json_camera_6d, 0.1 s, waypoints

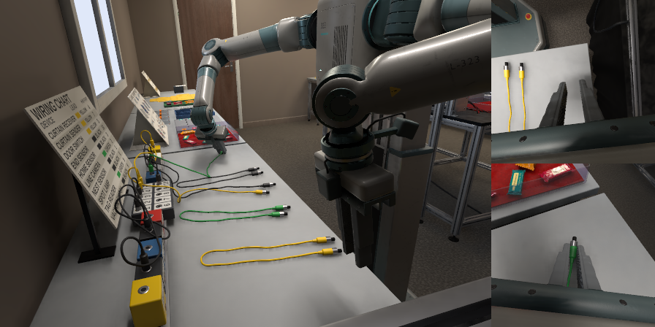R -108 -59 1357, 24 48 85, 95 7 -30, 13. L 182 144 486, 22 89 40, 26 34 -90, 24. Base. Camera 447, -6 -93 -36
{"right": {"position": [-0.108, -0.059, 1.357], "rotation": [0.200, -0.876, 0.439, 0.951, 0.066, -0.302], "gripper": 0.013}, "left": {"position": [0.182, 0.144, 0.486], "rotation": [0.940, -0.301, 0.160, 0.262, 0.339, -0.903], "gripper": 0.024}, "base": [0.000, 0.000, 0.000]}

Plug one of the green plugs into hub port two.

{"right": {"position": [-0.109, -0.065, 1.352], "rotation": [0.197, -0.872, 0.448, 0.951, 0.058, -0.304], "gripper": 0.000}, "left": {"position": [0.182, 0.144, 0.486], "rotation": [0.942, -0.295, 0.162, 0.261, 0.334, -0.906], "gripper": 0.024}, "base": [0.000, 0.000, 0.000]}
